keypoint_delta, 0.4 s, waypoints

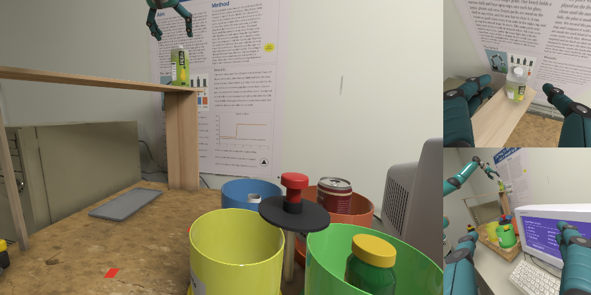R 417 -1 -79, -41 7 91, 91 14 40, 126, tips 0 -75 146, 12 74 147, -12 74 147. L -155 -252 693, 8 54 84, 100 1 -10, 85, tips 0 52 146, 12 -51 147, -12 -50 147. Base. Head 33 10. Camera 302, 0 18 98, 100 0 0

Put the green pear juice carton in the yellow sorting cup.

R500500500 L499503505503500502494500501t500500500i500500500m500500500 E500501
